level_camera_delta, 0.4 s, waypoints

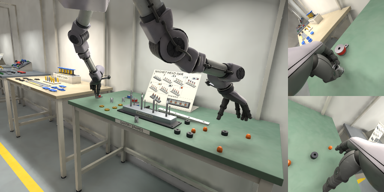R 410 252 733, 0 100 0, 97 0 23, 96, tips 15 -12 123, 26 105 124, 5 106 125, -16 106 122, -40 102 103. L -365 318 1346, 0 100 1, 50 1 -87, 15, tips 16 -33 124, 22 -62 125, 5 -64 125, -11 -40 61, -27 -37 55. Base. Camera 1235, 1 23 97, 100 -5 0

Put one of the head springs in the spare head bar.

R500500500500500500500 L591441461499504500487t500495499i500501500m500505498r500499497l500499497 B500500500
